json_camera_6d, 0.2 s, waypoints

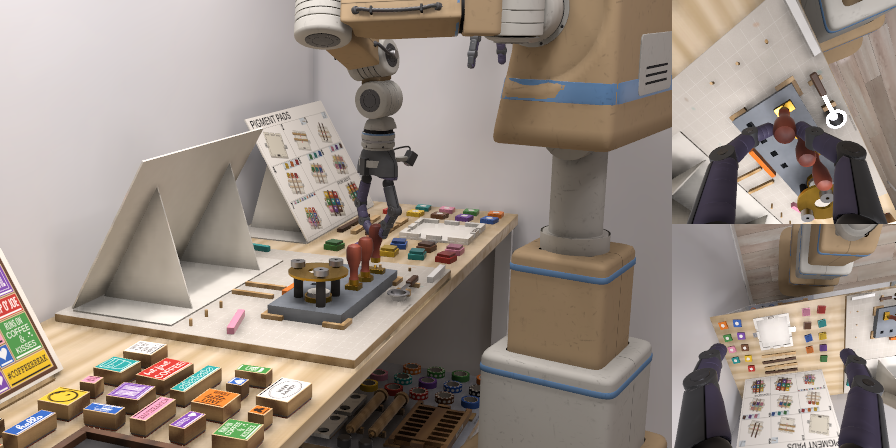R 317 -344 2045, -1 97 23, -56 19 -81, 126, tips 0 -74 146, 0 74 147. L 73 9 1775, -1 97 23, 61 19 -77, 21, tips 0 20 145, 0 -18 146. Base. Camera 540, 1 -97 -23
{"right": {"position": [0.317, -0.344, 2.045], "rotation": [0.831, 0.133, -0.541, -0.557, 0.189, -0.809], "gripper": 0.126, "thumb": [0.000, -0.074, 0.146], "index": [0.000, 0.074, 0.147]}, "left": {"position": [0.073, 0.009, 1.775], "rotation": [0.792, -0.132, 0.596, 0.610, 0.190, -0.769], "gripper": 0.021, "thumb": [0.000, 0.020, 0.145], "index": [0.000, -0.018, 0.146]}, "base": [0.000, 0.000, 0.000]}

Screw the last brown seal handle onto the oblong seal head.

{"right": {"position": [0.317, -0.344, 2.045], "rotation": [0.831, 0.133, -0.540, -0.557, 0.189, -0.809], "gripper": 0.126, "thumb": [0.000, -0.074, 0.146], "index": [0.000, 0.074, 0.147]}, "left": {"position": [0.073, 0.014, 1.776], "rotation": [0.792, -0.132, 0.596, 0.610, 0.190, -0.769], "gripper": 0.006, "thumb": [0.000, 0.006, 0.140], "index": [0.000, 0.003, 0.137]}, "base": [0.000, 0.000, 0.000]}
